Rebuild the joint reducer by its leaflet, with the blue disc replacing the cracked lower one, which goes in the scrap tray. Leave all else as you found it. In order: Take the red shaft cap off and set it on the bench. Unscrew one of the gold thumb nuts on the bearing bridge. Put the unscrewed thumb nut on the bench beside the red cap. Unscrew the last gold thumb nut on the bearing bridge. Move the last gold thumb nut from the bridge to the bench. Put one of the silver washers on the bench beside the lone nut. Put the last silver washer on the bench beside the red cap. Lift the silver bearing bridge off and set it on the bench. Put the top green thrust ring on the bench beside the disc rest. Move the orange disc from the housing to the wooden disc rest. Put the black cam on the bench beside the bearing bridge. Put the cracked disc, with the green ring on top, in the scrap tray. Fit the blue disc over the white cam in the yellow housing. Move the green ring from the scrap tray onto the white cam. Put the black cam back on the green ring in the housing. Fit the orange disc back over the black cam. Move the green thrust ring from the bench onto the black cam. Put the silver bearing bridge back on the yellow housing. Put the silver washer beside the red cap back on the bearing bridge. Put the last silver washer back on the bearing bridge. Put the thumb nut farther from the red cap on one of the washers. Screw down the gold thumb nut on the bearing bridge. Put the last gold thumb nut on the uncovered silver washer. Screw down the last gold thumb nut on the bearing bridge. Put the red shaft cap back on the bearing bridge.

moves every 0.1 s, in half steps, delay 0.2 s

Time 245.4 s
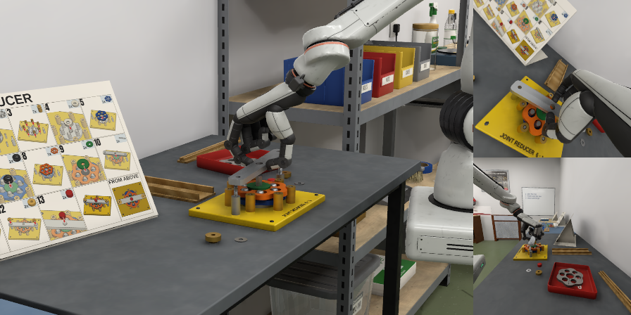C514 R512607650500600501411499545016t524539654i525589656m509564589r485561579l469559572e633493657

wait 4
R502498502498502500500
R502500502
R500500500498504500500
R500500500498504502500
R500498500496502502500
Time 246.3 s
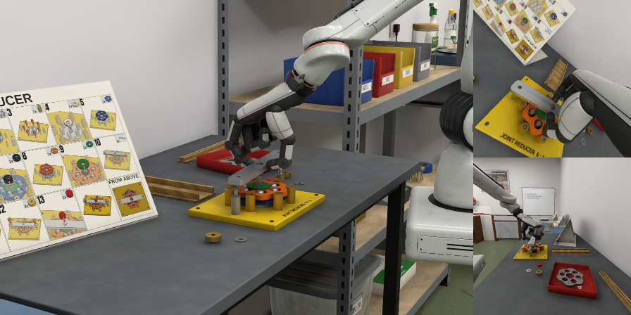C514 R512607650500600500411500546016t524539654i525589656m509564589r485561579l469559572e633493657

R502498500496502500500
hold
R500500500498502502500
R500500502498504502500
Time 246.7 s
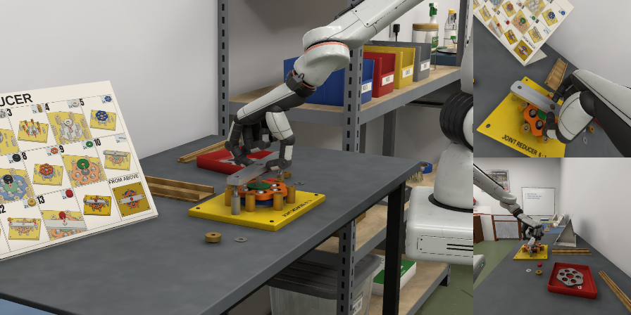C514 R512607650499600498412500548016t524539654i525589656m509564589r485561579l469559572e633493657

R502502502
R502504500
R502508500
R500508502
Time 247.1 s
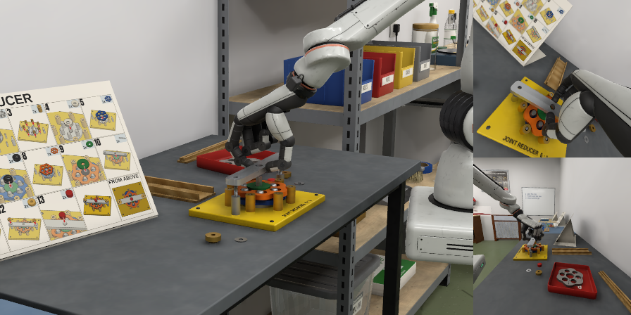C514 R512608650498600497413500550016t524539654i525589656m509564589r485561579l469559572e632493657

R500508502
R502508502
R502508502
R502508502
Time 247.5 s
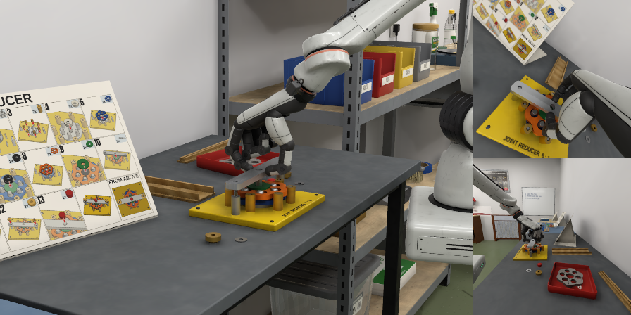C514 R512610650498600497413500550016t524540654i525589656m509564589r485561579l469559572e631493657

R500508500
R500508500
R500508502
R502508502
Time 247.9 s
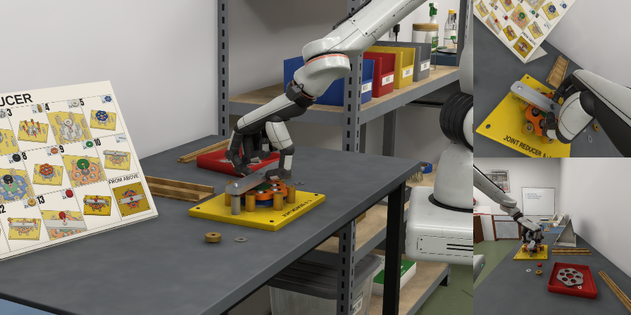C514 R512612649499600497413500550016t524540654i525589656m509564589r485561579l469559572e630493656

R502508502
R500508500
hold
R502500502
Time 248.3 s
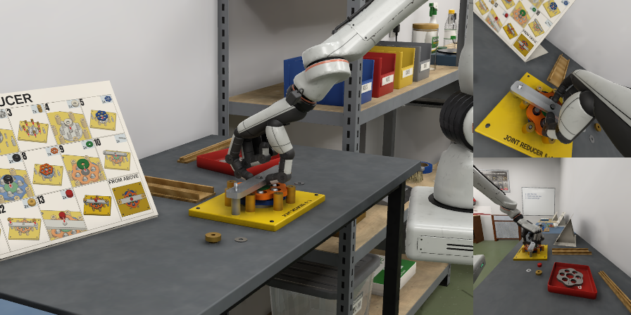C514 R512615650499600497413500550016t523540654i525589656m509564589r485561579l469559572e628493656

R502500502
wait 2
Rt500505499i501495498
R500498502t500499500i500499500
R500492500i500501500
R502488500t500499500i500502500
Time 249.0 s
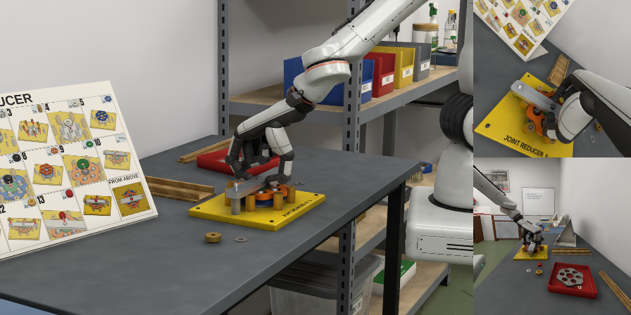C514 R512615650498600497413500550016t523539654i525589656m509564589r485561579l469559572e628493656

R502482500t500499500i500502500
R500480502t500497500i500503500
R500484502t500496500i499507500m500499506r500498505l501498505
R502490502m500499508l500498504
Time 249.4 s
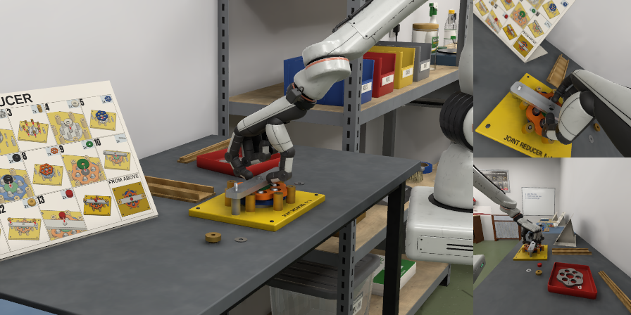C514 R512613650498600497413500550019t523537654i525591656m509564589r485561579l469559572e629493656

R502494500t500499500m500500508r501496506l501498508
Rm500500508r500498507l501499505
Rm500499507r500499506l501500503
R500500502m500499505r500501505l500500502
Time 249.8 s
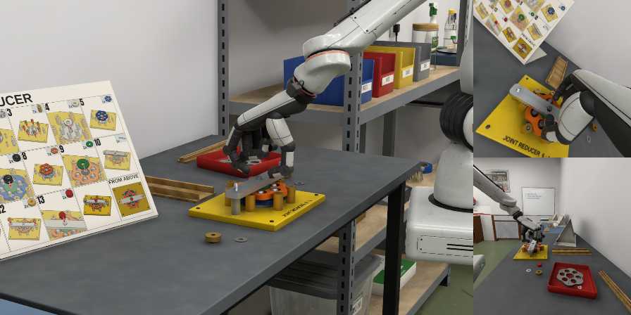C514 R512610650498600497413500550026t523534654i524598656m509563597r486558585l469557577e631493657

Rm500499503r500500503l500500502
Rr500500503l500500502
Rl501500502
hold
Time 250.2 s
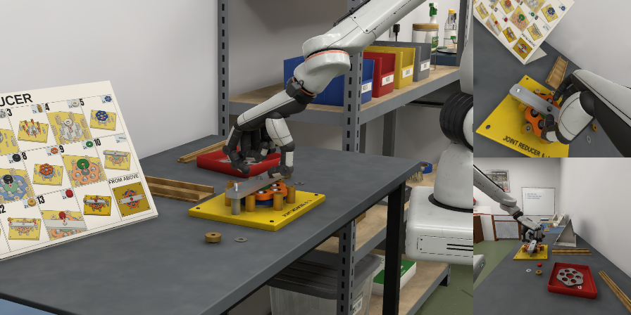C514 R512610650498600497413500550025t523534654i524598656m509562605r486557592l469556582e631493657

Rl501499501
Rl500499501
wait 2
R505484508498504500500t501506500i500496500
R509472515500508500500
R518474531500518502500i501496500
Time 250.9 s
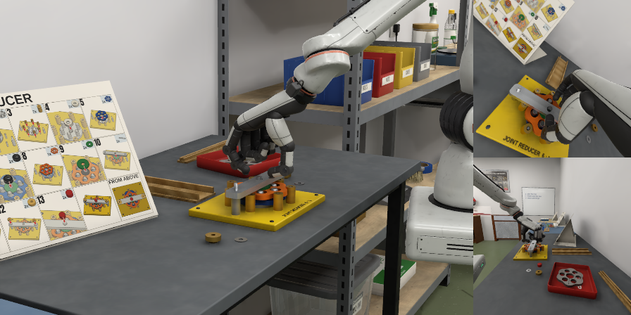C514 R512610650499600497413500550025t523534654i524598656m509562605r486557594l469555585e631493657

R525486542502526500500t500502500i500496500
R530492552502532500500i500496500
R532492556502534500500t500502500
R534492558502536498500t500498500i500500501
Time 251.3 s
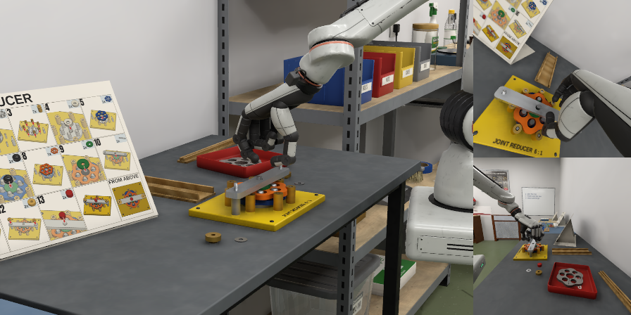C514 R516606657497600497422500563016t524540654i524593656m509561605r486557594l469555585e636493658

R534494556502536498500t500501499i500497499m500500499r500500499l501500499
R532498558504536498500t500501500i500499500m500501500r500501500l501500500
R532502558504534498500t500503500i500497499r500500499
R532508558504534498500t501506499i501494498m500500497r500501496l500501497
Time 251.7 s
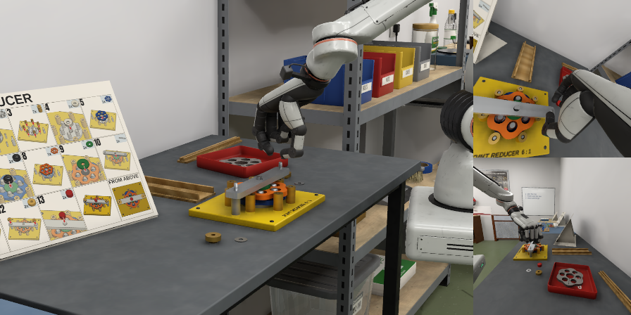C514 R523604669497600498441500581014t524541654i525590656m509561605r486557594l470555584e640494658

R534514556504534498500t500501500i500499500m500500501r499500500l500500501
R534520556504536498500t500499501i500502501r500500502l500500501
R532522558504536498500r500500502
R532524558502536498500
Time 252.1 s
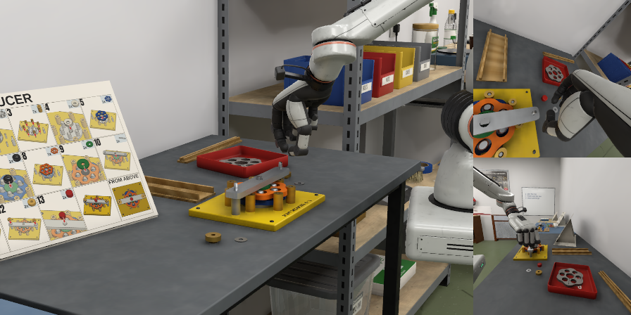C514 R531607681497600500464499593009t525544654i525588656m509562604r486557593l470556584e640494656

R532524556502536498500
R530524550504532498500
R523524540504526498500
R514530525504516498500
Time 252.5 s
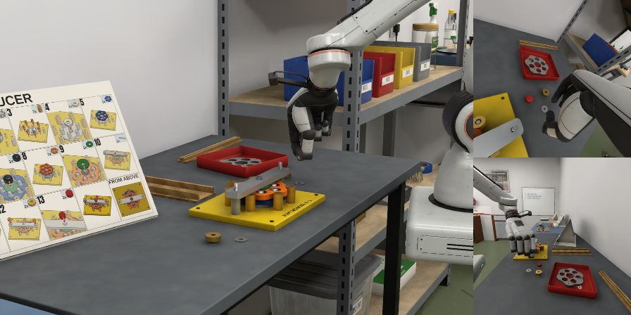C514 R537612693498600501489499599012t525543655i525590656m509562606r486557594l470556584e635493655

R507536512502506498500
R502526504
hold
hold
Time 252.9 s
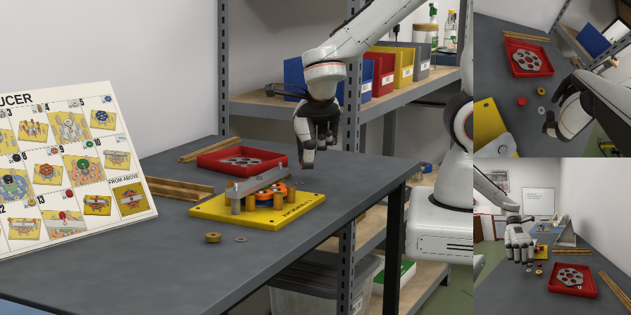C514 R540619697500600501499499600012t525543655i525590656m509562606r486557594l470556584e628493655

hold
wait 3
R496512500
R492526499
R492536499
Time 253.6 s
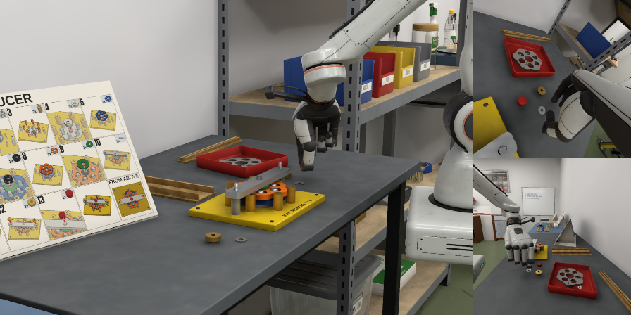C514 R540619698500600502499498600012t525543655i525590656m509562606r486557594l470556584e627493655

R494536500502500500500
R496530500
R498520500
hold
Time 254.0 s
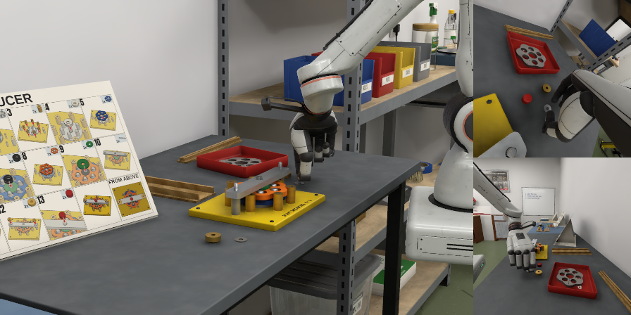C514 R538626697500600502499498600012t525543655i525590656m509562606r486557594l470556584e619493656

R502502500
Ri499501500
hold
Rt500504500i500498500
Rt500505501i500496501
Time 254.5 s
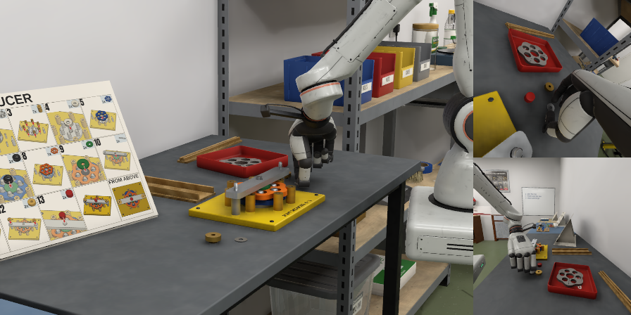C514 R538628697500600503499497600012t524543654i525590656m509562606r486557594l470556584e617493656

Rt500504500
Rt500503500i501496500
Ri501495500
Rt500502500
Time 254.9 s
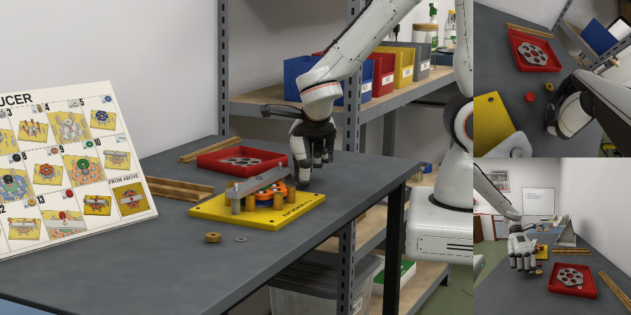C514 R538628697500600503499497600006t524548655i525587656m509562606r486557594l470556584e617493656

Rt500499499i500499499m500500499
Rt500502498i500497498m500500496r500500497l500500498
Rt501504498i501495498m500499495r500500496l501500496
Rm500500495r500500496l501501496
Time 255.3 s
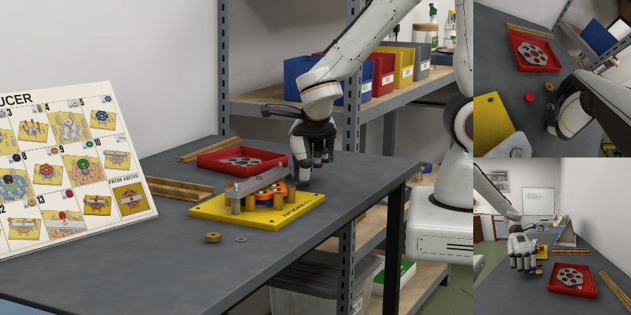C514 R538628697500600503499497600005t524547654i526585656m509562605r486557594l470556584e617493656

Rt501506498m500500495r500500496l501501496
Ri500495498m500500496r500500496l501501497
Rm500500496r500501496l501501497
Rm500500496r500501496l500501497
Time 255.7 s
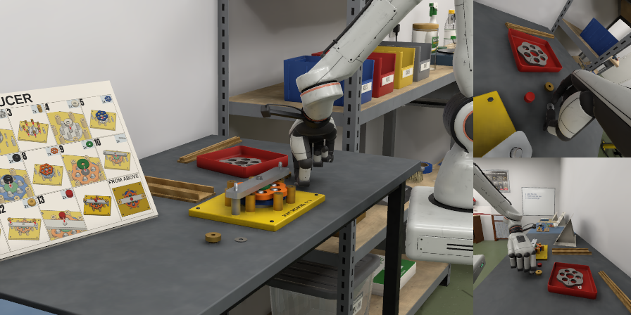C514 R538628697500600503499497600005t525547654i526585656m509562598r486557588l470557579e617493656

Rm500500496r500501496l500501497
Rm500500496r499501496l500501497
R502500502
R502498502m500501497r499502498l500501498
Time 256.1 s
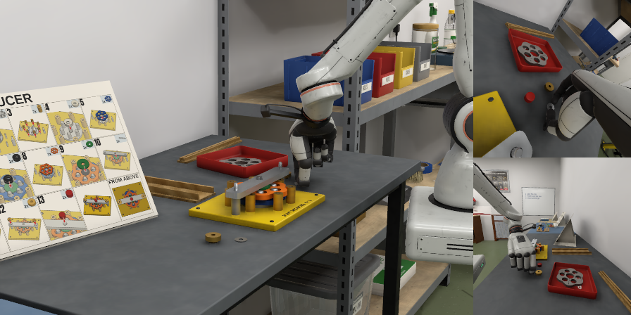C514 R538628697500600503499497600005t525547654i525585656m509562593r486558583l470558575e617493656

R502496500
R500490500t500504499i501496499m500502499r500502498
R498474498t500502499i500498499m500501501r500501500l500500501
R495456492m500500503r500500502l501499502
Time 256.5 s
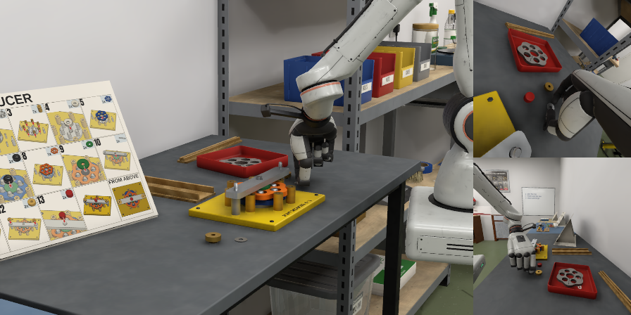C514 R538628697500600503499497600005t525548654i525585656m509563589r485560580l469559573e617493656

R488442473498488500500m500499504r500499503l501499503
R477438454498476500500i500497499l501499502
R470434440498470500500t500503499
R467436434496468498500i501496499m500500499r500501499l500500499
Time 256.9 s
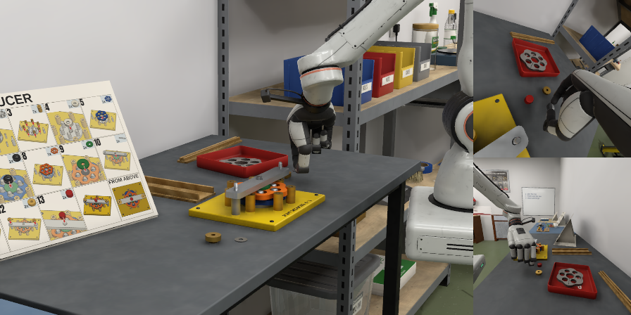C514 R536618693500600502493497600005t525548654i525585656m509563593r486560583l469558575e625493656

R465446432496466498500t500505499i501495498m500501497r500501498l500501498
R465458432496466498500t501505498r500501497
R470472442496470500500t501506498i501495497m500501498l500501498
R477488458496478500500
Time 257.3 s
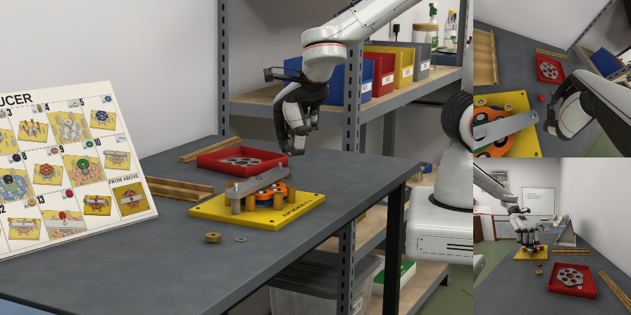C514 R529605679500600502469498595005t524547655i525585657m509563591r486560582l469559574e634493656

R488510475496488500500t501507497i501494497m500500499r499501499
R495526490
R498522498
Rt500506498
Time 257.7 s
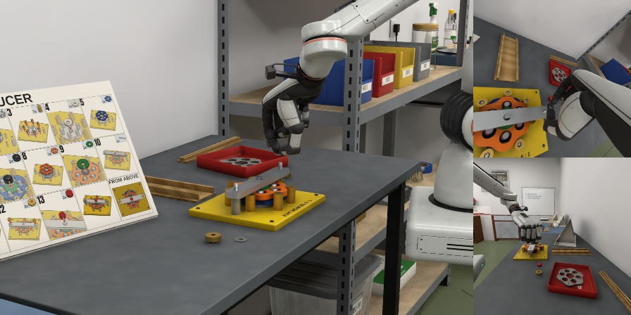C514 R525604671500600501457499590006t525547655i525585656m509564590r486561580l468560572e634493657

Ri501495498m500500499
Rt500504499i500497499m500500501
Rm500499503r500499502l501499502
Rm500499504r500499503l502498503
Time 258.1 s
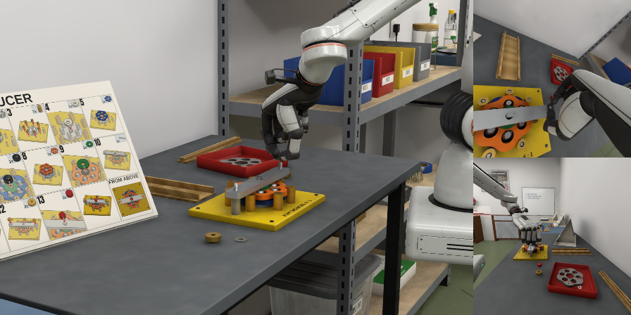C514 R524606671500600500457500590006t524548655i525585657m509564589r485561580l468560572e633493657

Rt501503498m500499503r500499503
hold
hold
hold
